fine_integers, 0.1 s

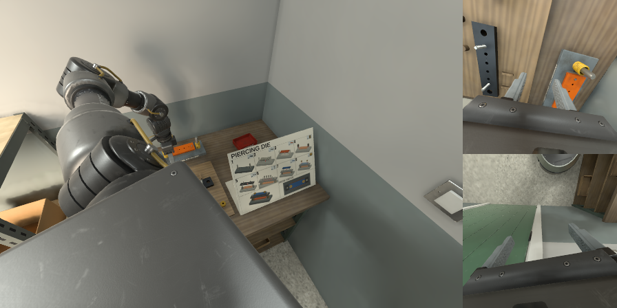R 513 -342 438, 0 0 -100, 0 100 0, 110. L 238 716 124, 0 0 -100, 24 97 0, 53. Base. Head 52 48. Camera 100 62 802, 42 53 -74, 78 -62 0
51261,-34202,43803,-3,-31396,-3,11000,23836,71628,12405,-3848,-31137,-12,5308,0,0,0,9007,8342

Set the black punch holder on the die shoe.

51207,-34173,43839,-2,-31407,-2,11000,23761,66237,12186,-3715,-31181,179,5811,14,5,0,9005,8341
